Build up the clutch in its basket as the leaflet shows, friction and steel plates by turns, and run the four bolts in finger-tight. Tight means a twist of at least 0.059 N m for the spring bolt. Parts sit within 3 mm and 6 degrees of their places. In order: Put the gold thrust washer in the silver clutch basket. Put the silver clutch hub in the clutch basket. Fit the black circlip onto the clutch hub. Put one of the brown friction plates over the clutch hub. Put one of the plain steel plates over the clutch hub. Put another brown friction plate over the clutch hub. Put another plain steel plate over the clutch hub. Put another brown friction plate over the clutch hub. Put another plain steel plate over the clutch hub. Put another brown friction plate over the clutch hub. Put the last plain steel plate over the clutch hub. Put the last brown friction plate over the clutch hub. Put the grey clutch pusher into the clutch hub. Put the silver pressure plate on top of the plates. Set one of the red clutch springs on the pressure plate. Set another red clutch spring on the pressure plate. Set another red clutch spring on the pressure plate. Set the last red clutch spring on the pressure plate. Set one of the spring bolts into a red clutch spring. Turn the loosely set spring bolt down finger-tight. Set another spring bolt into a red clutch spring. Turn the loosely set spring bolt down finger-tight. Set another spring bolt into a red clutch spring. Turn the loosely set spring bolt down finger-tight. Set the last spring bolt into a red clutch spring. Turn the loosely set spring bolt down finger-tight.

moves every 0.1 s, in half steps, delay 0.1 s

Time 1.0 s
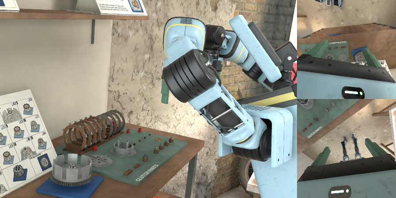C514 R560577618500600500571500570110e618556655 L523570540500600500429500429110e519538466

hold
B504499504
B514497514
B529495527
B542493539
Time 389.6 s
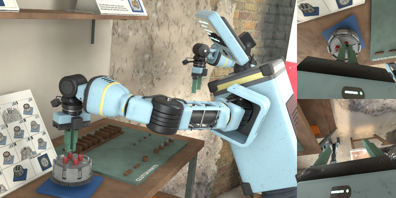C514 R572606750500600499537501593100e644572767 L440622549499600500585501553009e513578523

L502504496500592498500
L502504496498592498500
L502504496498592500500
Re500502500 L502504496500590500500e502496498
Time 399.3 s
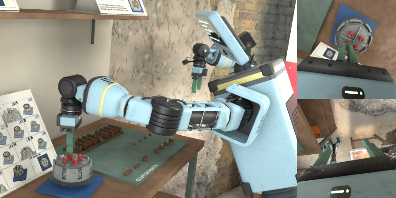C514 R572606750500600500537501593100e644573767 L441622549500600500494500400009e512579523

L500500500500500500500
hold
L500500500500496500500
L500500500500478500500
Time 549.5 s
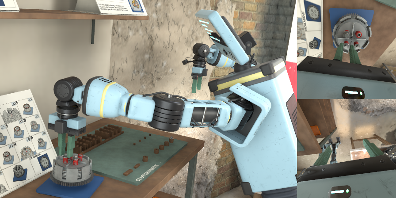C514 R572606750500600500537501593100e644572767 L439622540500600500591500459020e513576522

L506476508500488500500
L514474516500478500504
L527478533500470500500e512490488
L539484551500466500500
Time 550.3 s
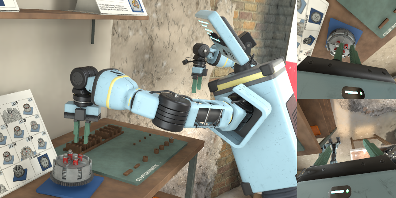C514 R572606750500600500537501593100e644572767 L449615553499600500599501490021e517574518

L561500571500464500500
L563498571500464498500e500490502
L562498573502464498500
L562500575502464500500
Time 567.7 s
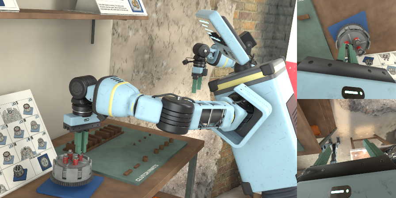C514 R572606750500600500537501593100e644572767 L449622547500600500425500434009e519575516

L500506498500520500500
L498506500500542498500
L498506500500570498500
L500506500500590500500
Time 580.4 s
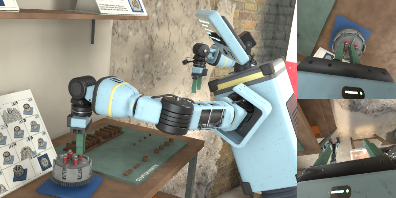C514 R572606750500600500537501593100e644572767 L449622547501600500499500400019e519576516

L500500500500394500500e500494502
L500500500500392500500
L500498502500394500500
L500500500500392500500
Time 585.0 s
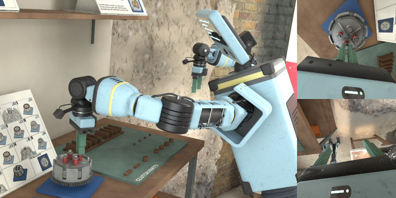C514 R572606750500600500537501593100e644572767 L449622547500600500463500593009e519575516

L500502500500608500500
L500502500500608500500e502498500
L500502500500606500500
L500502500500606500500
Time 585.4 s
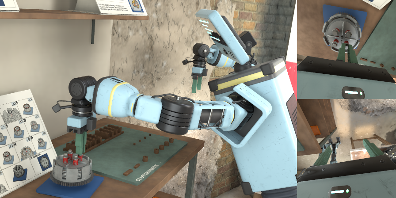C514 R572606750500600500537501593100e644572767 L449622547500600500542500591009e519575516

L500500500500608500500
L500500500500608500500
L500500500500608500500e500496502
L500500500500608500500
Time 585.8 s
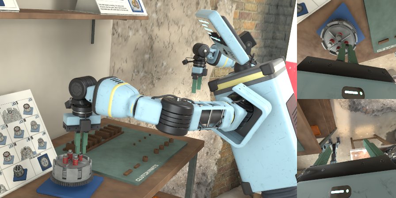C514 R572606750500600500537501593100e644572767 L449622547500600500594500533009e519576515

L500500500500606500500
L500500500500608500500
L500500500500608500500
L500500500500608500500e500496502
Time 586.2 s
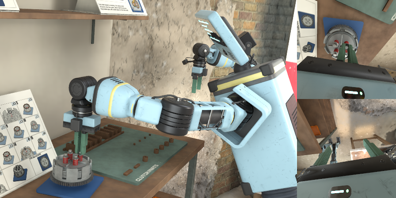C514 R572606750500600500537500593100e644572767 L449622547500600500589500455009e519576515

L500500500500608498500
L500500500500606498500
L500500500500606500500
L502500500500596500500
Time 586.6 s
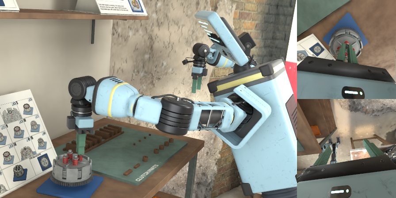C514 R572606750500600500537500593100e644573767 L449622547500600500530500405009e519576516

L500500500500576500500e500496500
L500500500500548500500
L500500500500520500500
hold
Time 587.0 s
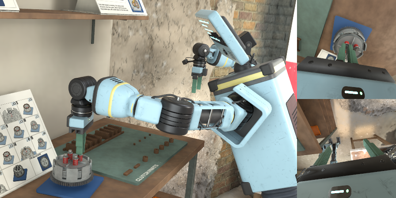C514 R572606750500600499537501593100e644572767 L449622547500600500482500402009e519576515

hold
L500500500500500500515
L500500500500500500510
hold
hold
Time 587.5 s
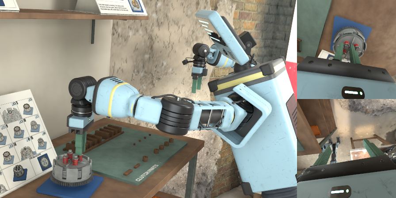C514 R572606750500600500537501593100e644572767 L449622547500600500481500402019e519576515

L500500500500496500500
L500500500500478500500
L500500500500454500500
L500500500500426500500
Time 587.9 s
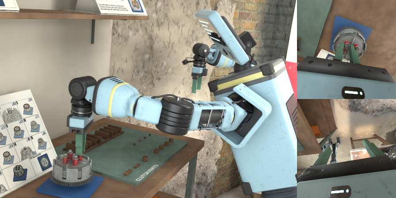C514 R572606750500600500537501593100e644572767 L449622547500600500488500401019e519576516

L500500500500404500500
L500500500500394500500e502496500
L500500500500392500500
L500500500500392500500
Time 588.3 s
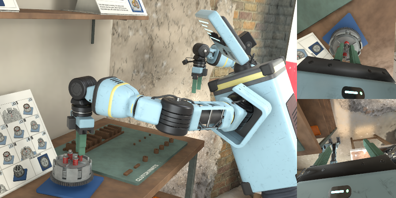C514 R572606750500600500537501593100e644572767 L449622547500600500543500410019e519576516

L500502500500392500500
L500500500500392500500
L500500500500392500500e504494500
L500500500500392500500
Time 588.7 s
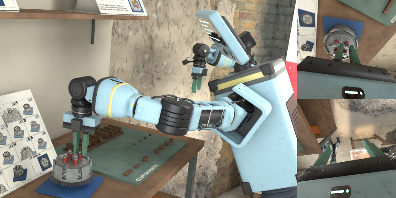C514 R572606750500600500537501593100e644572767 L449623547500600500597500478019e519576516

L500498500500392500500
L500500500500392500500
L500502500500394500500
L500500500500394500500e502496500
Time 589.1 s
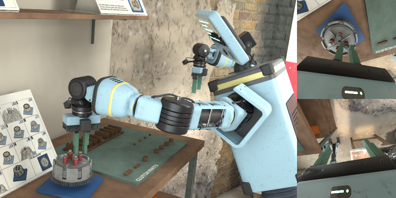C514 R572606750500600500537501593100e644572767 L449622547500600500583500555019e519575516

L500500500500392500500
L500498500500392502500
L500500500500392500500
L500500500500392500500
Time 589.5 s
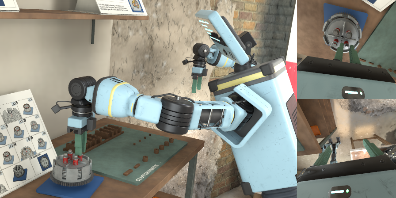C514 R572606750500600500537501593100e644572767 L449622547499600500518500598019e519575515

L500500500500394500500e500494502
L500500500500392500500
L500498500500392500500
L500500500500392500500
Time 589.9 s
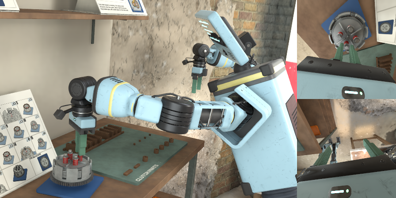C514 R572606750500600500537500593100e644573767 L449622547500600500442500581019e519575516

L500500500500392500500
L502500500500392500500e500494500
L500500500500396500500
L500500500500414500500
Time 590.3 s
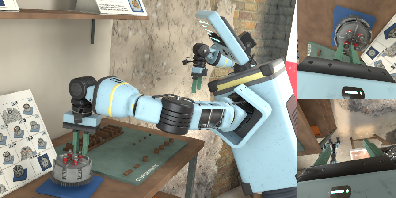C514 R572606750500600500537501593100e644572767 L449622547500600500403500524019e520575515

L500504500500438498500
L500500500500468500500
L500500500500490500500
hold
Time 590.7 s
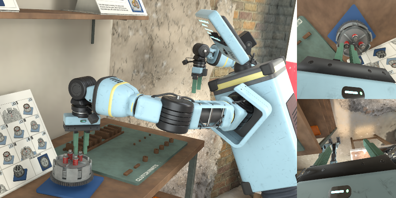C514 R572606750500600499537501593100e644572767 L449623547500600499406500467019e519575516

hold
L500500500500500500481
hold
hold
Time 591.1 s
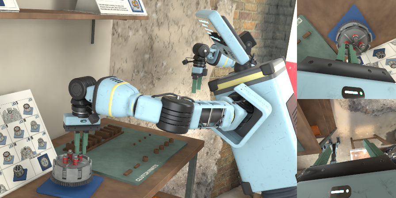C514 R572606750500600500537501593100e644572767 L449623547500600499406500466010e519575516

hold
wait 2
L500500500500512500500
L500502500500534500500
L500502500500562500500
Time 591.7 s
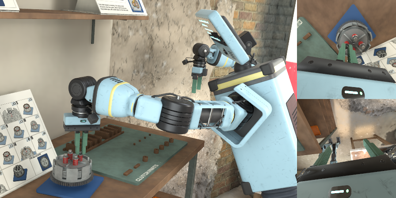C514 R572606750500600500537501593100e644572767 L449623547500600500404500473009e519575516

L500502500500586500500
L500502500500600500500e502496500
L500502500500608500500
L500502500500608500500
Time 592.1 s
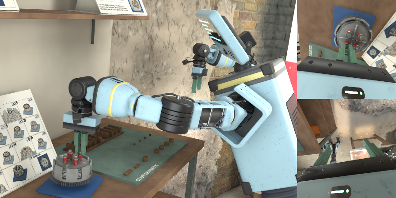C514 R572606750500600500537501593100e644572767 L449623547500600499407500537009e519575516

L500500500500608500500
L500500500500608500500
L500500500500608500500
L500500500500608500500e500496502
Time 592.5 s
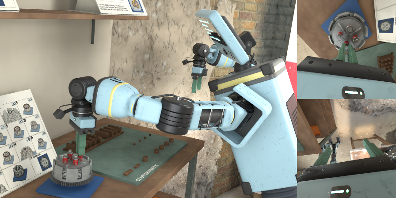C514 R572606750500600500537501593100e644572767 L449623547499600500463500593009e519575515

L500500500500608500500
L500500500500608500500
L500500500500606500500
L500500500500608500500
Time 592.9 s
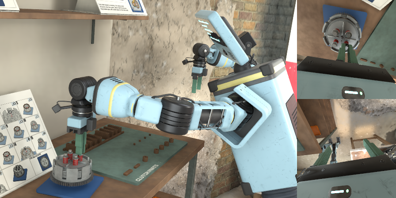C514 R572606750500600500537500593100e644572767 L449623547499600500541500591009e519575515

L500500500500608500500e500496500
Re498502500 L500500500500608500500
L500500500500608500500e502496500
L502500500500608500500
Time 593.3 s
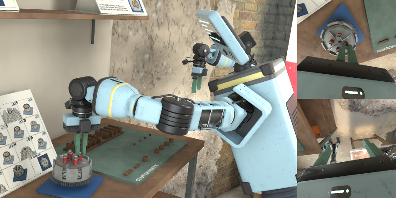C514 R572606750500600499537500593100e644572767 L449623547500600500594500533009e519576515

L500500500500608500500
L500500500500606500500
L500500500500606500500
L500500500500608500500
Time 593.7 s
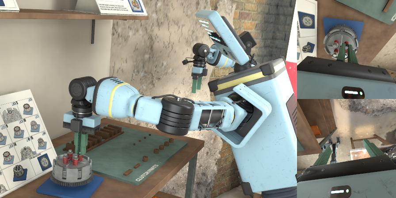C514 R572606750500600500537501593100e644572767 L449623547500600501589500455009e519576515

L500500500500608500500e500496502
L500500500500608500500
L500500500500608500500
L500500500500596500500
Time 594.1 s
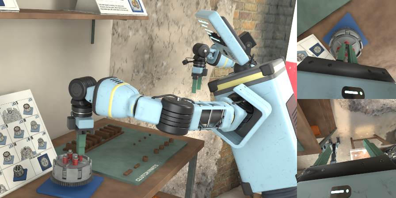C514 R572606750500600500537501593100e644572767 L449623547500600500529500404009e519576515

L500500500500574500500
L500500500500546500500
L500500500500520500500
hold
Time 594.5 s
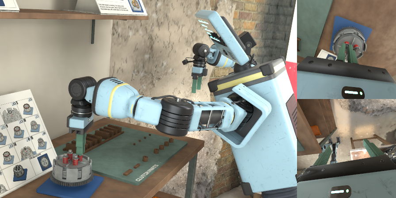C514 R572606750500600500537501593100e644572767 L449623547501600500484500401009e519576515

hold
L500500500500500500514
L500500500500500500510
hold
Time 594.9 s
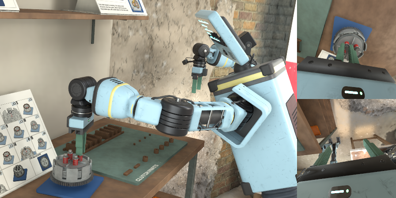C514 R572606750500600500537501593100e644572767 L449623547501600500482500402021e519576515

hold
L500500500500496500500
L500500500500478500500
L500500500500454500500e500492502
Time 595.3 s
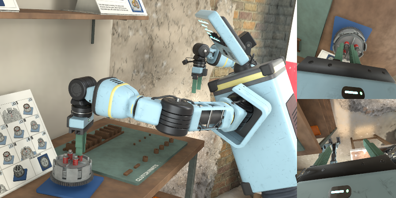C514 R572606750500600500537501593100e644572767 L449623547500600500485500401019e519576515

L500500500500426500500
L500498500500404500500
L500500500500394500500
L500500500500392500500
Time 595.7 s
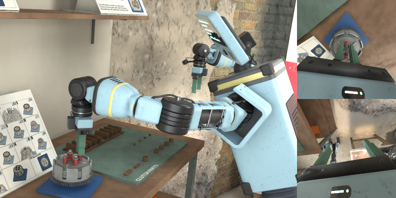C514 R572606750500600500537501593100e644572767 L449623547500600500543500410019e519576515

L500500500500394500500
L500500500500394500500e500494502
L500500500500392500500
L500500500500392500500
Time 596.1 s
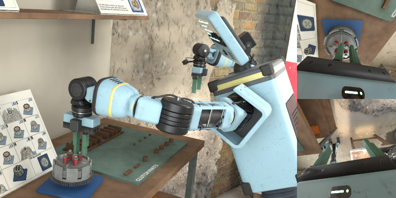C514 R572606750500600500537500593100e644572767 L449623547500600500591500459019e519576515

L500502500500392500500
L500500500500392500500
L500500500500394500500e502494500
L500500500500392500500
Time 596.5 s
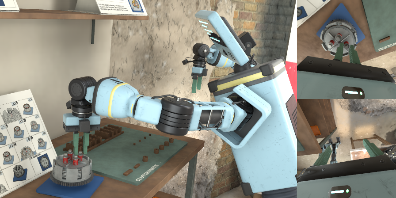C514 R572606750500600500537500593100e644572767 L449623547500600500593500537019e519576516

L500498500500392500500
L500502500500394500500
L500500500500392500500
L500500500500392500500e500496500
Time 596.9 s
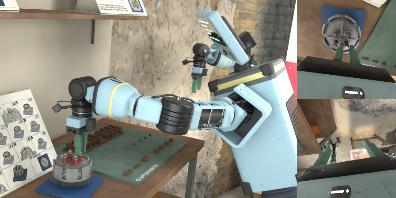C514 R572606750500600500537501593100e644572767 L449623547500600500528500596019e519576515

Re498502500 L500500500500392500500
L500500500500392500500e502496500
L500500500500392500500
L500496500500392500500
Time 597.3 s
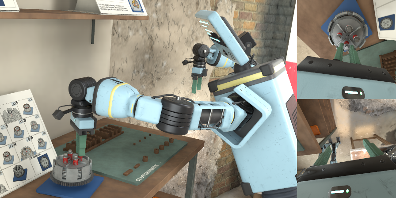C514 R572606750500600500537500593100e644573767 L449623547500600500450500586019e519576515

L502504498500394498500
L500500500500392500500
L500500500500392500500e500494502
L500500500500396500500
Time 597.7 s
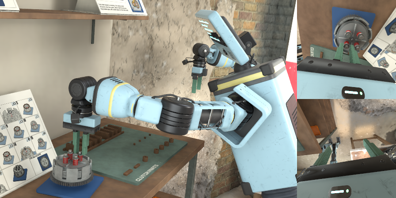C514 R572606750500600500537500593100e644572767 L449623547500600500403500524019e519576515

L500498500500416500500
L500500500500438500500
L500502500500466500500
hold
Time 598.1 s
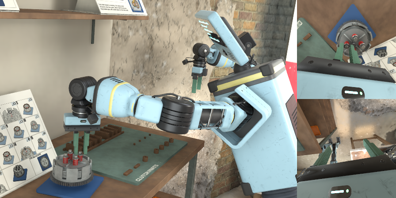C514 R572606750500600500537500593100e644573767 L449623547500600500405500468019e520575515

hold
L500500500500500500481
hold
hold
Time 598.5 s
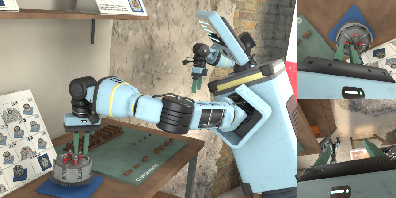C514 R572606750500600500537501593100e644573767 L449623547500600500406500466013e520575515

hold
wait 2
L500500500500504500500
L500500500500522500500
L500500500500542500500
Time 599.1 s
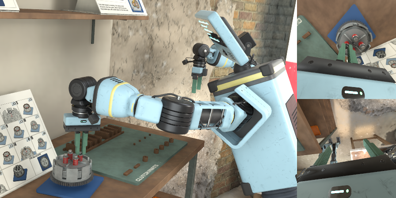C514 R572606750500600500537501593100e644573767 L449623547500600500405500469009e520575515

L500500500500568500500
L500500500500588500500
L500500500500596500500e500494500
Re500500500 L500500500500598500500
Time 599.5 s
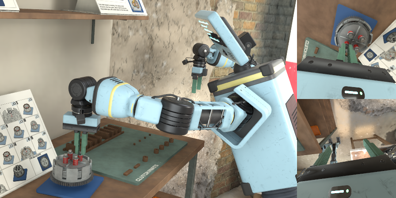C514 R572606750500600500537501593100e644573767 L449623547500600500403500523009e519576515

L500500500500598500500e502496500
L500500500500596500500
L500500500500598500500
L500500500500598500500
